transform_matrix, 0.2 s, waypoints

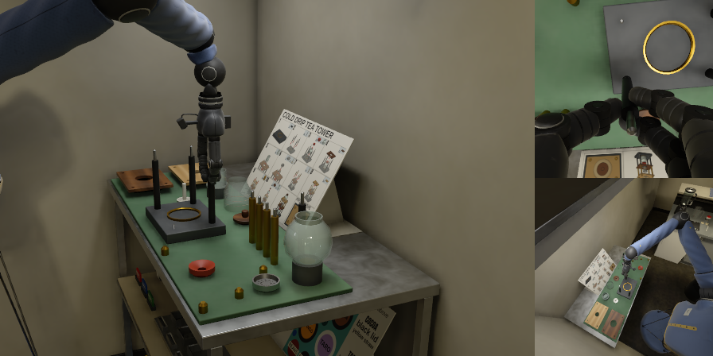R 716 -134 173, 0 0 -100, -3 100 0, 0, tips 0 -11 175, 15 14 178, -15 6 176. Base. Camera 482 -1605 643, 24 92 -31, 97 -25 1
matrix: -1.000 -0.029 -0.002 0.716 -0.029 1.000 0.002 -0.134 0.002 0.002 -1.000 0.173; gripper: 0.000; thumb: 0.000 -0.011 0.175; index: 0.015 0.014 0.178; middle: -0.015 0.006 0.176
base: 0.000 0.000 0.000

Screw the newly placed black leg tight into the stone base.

matrix: -0.993 0.119 -0.003 0.715 0.119 0.993 0.003 -0.132 0.004 0.003 -1.000 0.175; thumb: 0.000 0.009 0.164; index: 0.015 -0.007 0.168; middle: -0.015 0.003 0.175
base: 0.000 0.001 0.001
